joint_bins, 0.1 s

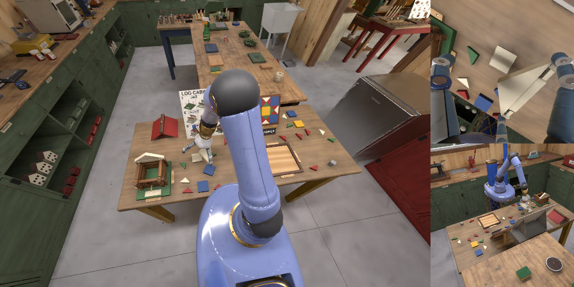R joints -24 29 -10 121 35 32 75, 435 163 93, 0 23 -97, 0 -97 -23, 142, tips 0 -91 142, 81 46 140, -80 45 141. Torso joints 597. Base. Head -8 55. Camera 11 141 770, 57 -8 -82, -14 -99 0

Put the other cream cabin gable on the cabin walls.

129 126 136 123 125 141 114 255 128 128 128 128 128 128 129 128 128 128 128 128 128 128 128
